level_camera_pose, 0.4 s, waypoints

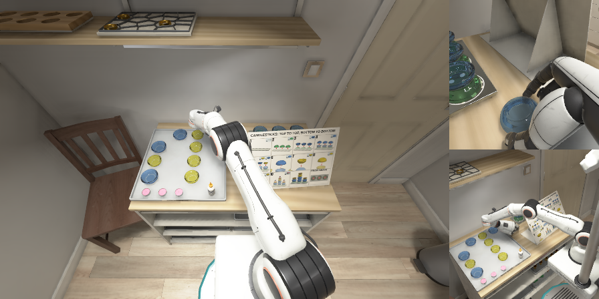R 73 802 685, 42 84 35, 64 0 -77, 52, tips 22 16 177, 22 114 178, 9 64 89, -14 61 79, -31 60 72. Base. Head 0 50. Camera 828, 0 77 64, 100 0 0
R518701421542584535564500423052t500500500i500500500m500500500r500500500l500500500 B500500500 E500500

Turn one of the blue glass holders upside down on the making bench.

R518701421542584535564500423037t501514499i501486499r499500500l501499500
